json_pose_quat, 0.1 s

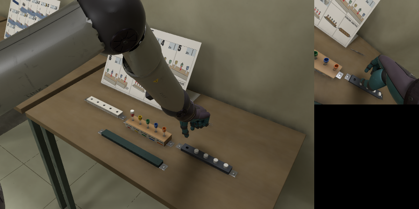R 692 21 94, 6 1 -100, 96 26 6, 11, tips 15 28 124, 15 65 125, 6 44 74, -10 40 66, -21 39 59. Base. Camera 181 -443 725, 50 62 -61, 78 -63 0
{"arm": {"position": [0.692, 0.021, 0.094], "rotation": [0.018, 0.608, 0.794, 0.022], "gripper": 0.011, "thumb": [0.015, 0.028, 0.124], "index": [0.015, 0.065, 0.125], "middle": [0.006, 0.044, 0.074], "ring": [-0.010, 0.040, 0.066], "little": [-0.021, 0.039, 0.059]}, "base": [0.000, 0.000, 0.000]}

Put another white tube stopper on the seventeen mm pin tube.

{"arm": {"position": [0.700, -0.010, 0.059], "rotation": [0.018, 0.608, 0.793, 0.024], "little": [-0.021, 0.039, 0.060]}}
